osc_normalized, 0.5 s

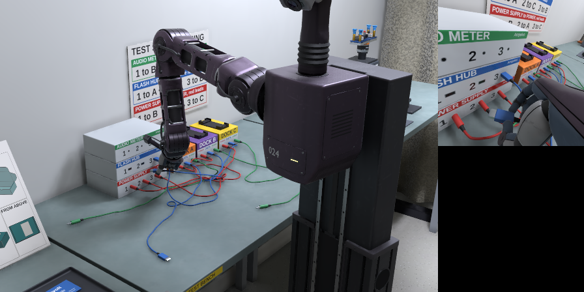R 84 -564 933, 26 -37 -89, -80 -61 2, 6, tips 14 25 90, 15 50 92, 5 37 55, -8 35 48, -18 35 44. Base. Camera 929 770 1642, -59 -72 -37, -78 63 1

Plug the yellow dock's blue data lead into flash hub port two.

[-0.054, -0.003, 0.068, -0.008, 0.001, -0.535, 1.00, 0.000, 0.000, 0.000, 0.000, 0.000, 0.000, 0.000, 0.000, 0.000, 0.000, 0.000, 0.000, 0.000, 0.000, 0.000, 0.000, 0.000, 0.000]
